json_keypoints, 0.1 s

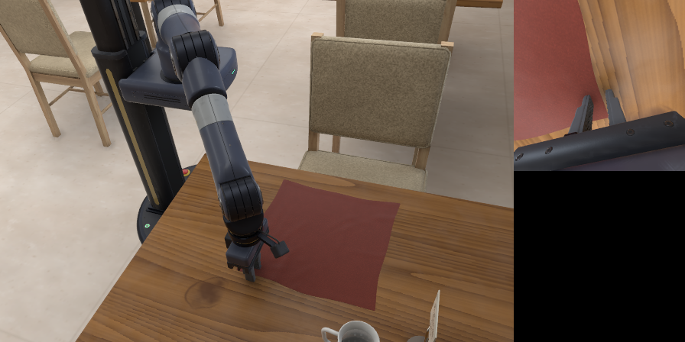R 470 -532 753, 1 0 -100, -2 -100 0, 23. Camera 730 -999 1528, -32 67 -67, 93 35 -9
{"arm": {"points": [469.7, -532.3, 873.2, 470.9, -511.2, 753.2, 469.9, -553.8, 753.3]}}

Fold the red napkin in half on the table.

{"arm": {"points": [470.2, -532.4, 871.3, 471.5, -511.3, 751.3, 470.4, -553.9, 751.4]}}
